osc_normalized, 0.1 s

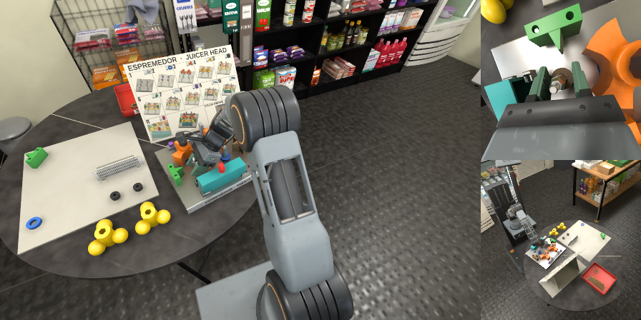R 538 111 55, -6 62 -78, 100 9 -1, 36. Base. Head -20 49. Camera 13 139 665, 62 -23 -75, -35 -94 0

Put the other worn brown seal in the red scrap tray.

[0.000, 0.000, 0.019, 0.000, 0.000, 0.000, 1.00, 0.000, 0.000, 0.000, 0.000, 0.000]
